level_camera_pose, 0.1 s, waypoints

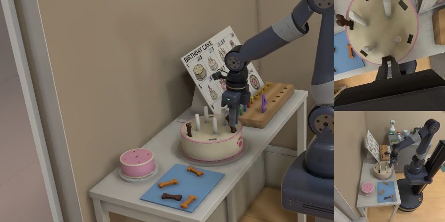R 138 781 1587, -11 99 6, 52 0 85, 13. Base. Camera 1740, -4 41 91, 99 11 0
R534695647489599506552500585013 B500500500

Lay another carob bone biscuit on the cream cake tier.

R535696647484598509552500585012
